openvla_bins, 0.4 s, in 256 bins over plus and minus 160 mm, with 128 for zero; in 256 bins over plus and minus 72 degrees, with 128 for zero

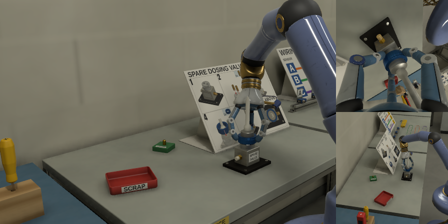R 241 76 1082, -10 98 -17, -31 -19 -93, 47, tips 0 -25 145, 31 16 147, -31 16 146. Camera 443, -4 -97 -25

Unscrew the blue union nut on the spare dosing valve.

124 129 128 125 73 114 58 128 128 128 128 128 128 128 128 128
